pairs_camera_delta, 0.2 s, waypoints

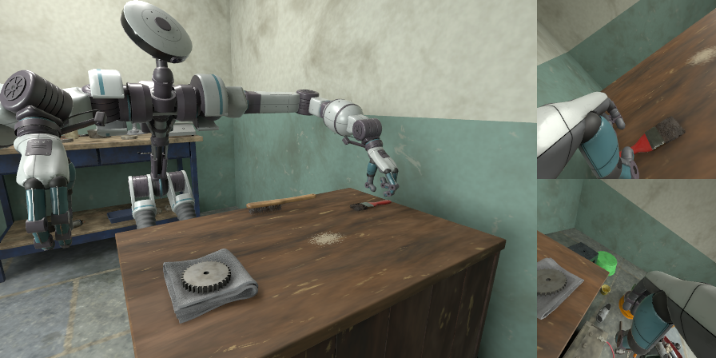R -362 90 513, 1 97 25, 43 22 -88, 42, tips 22 27 153, 30 89 154, 6 90 154. L 404 55 1065, -1 97 26, -43 -23 87, 23, tips 24 -28 133, 25 -88 135, 8 -54 93. Camera 369, 0 -97 -25

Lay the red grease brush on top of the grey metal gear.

R: position x=+0 y=+0 z=+0 grip=-1 thumb thumb_x=+0 thumb_y=+0 thumb_z=+0 index index_x=+0 index_y=+0 index_z=+0 | L: position x=-2 y=+22 z=+10 grip=+1 thumb thumb_x=+0 thumb_y=+0 thumb_z=+0 index index_x=+0 index_y=+0 index_z=+0 middle middle_x=+0 middle_y=+0 middle_z=+0
